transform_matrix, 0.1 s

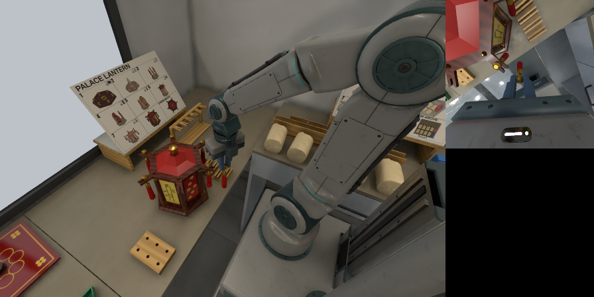R 307 -56 1019, 0 -1 -100, -48 -88 1, 14. Base. Camera 101 339 1525, 34 -63 -70, -87 -49 1
matrix: 0.879 -0.477 0.000 0.307 -0.477 -0.879 -0.006 -0.056 0.002 0.005 -1.000 1.019; gripper: 0.014
base: 0.000 0.000 0.000

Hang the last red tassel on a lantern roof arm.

matrix: 0.839 -0.545 0.001 0.307 -0.545 -0.839 0.005 -0.008 -0.002 -0.005 -1.000 1.019; gripper: 0.000
